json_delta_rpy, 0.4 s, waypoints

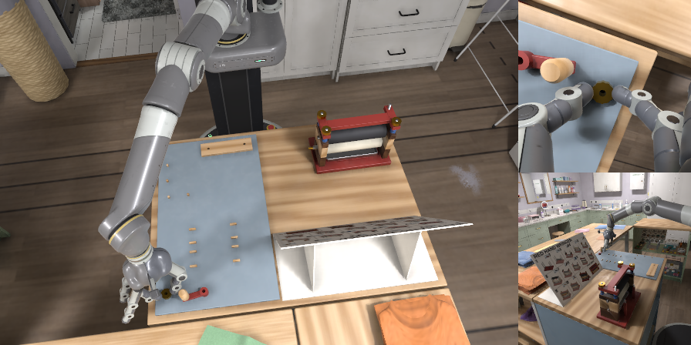R 828 -257 33, 23 7 -97, 26 -97 0, 21, tips 0 -26 175, 30 106 172, 0 19 178, -30 106 171. Base. Camera 1158 -5 1055, -54 4 -84, 13 99 -4

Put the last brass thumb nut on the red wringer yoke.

{"arm": {"position": {"x": -21.2, "y": 24.3, "z": 47.7}, "rotation": {"roll": -0.5, "pitch": 0.3, "yaw": 2.8}, "grip": 0.05, "thumb": {"thumb_x": 0.0, "thumb_y": 5.7, "thumb_z": -1.0}, "index": {"index_x": 0.0, "index_y": 2.5, "index_z": -1.7}, "middle": {"middle_x": 0.0, "middle_y": -6.1, "middle_z": -1.9}, "ring": {"ring_x": 0.0, "ring_y": -7.0, "ring_z": 3.5}}, "base": {"forward": 0.0, "left": 0.1, "turn_left": 0.0}}
